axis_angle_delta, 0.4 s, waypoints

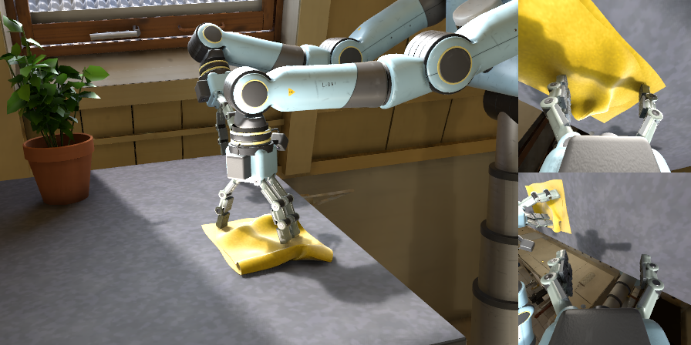R 630 -56 87, -6 57 -82, 8 -81 -58, 104. L 670 219 3, 1 1 -100, 66 -75 0, 104. Camera 909 1121 380, -26 -92 -28, -96 28 -5

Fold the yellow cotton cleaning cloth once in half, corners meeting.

right position: 0.1 0.0 0.0; rotation: -0.72 0.37 -0.59 0.1
left position: 0.0 -0.1 2.1; rotation: -0.29 -0.52 -0.81 1.2; gripper: 10.1
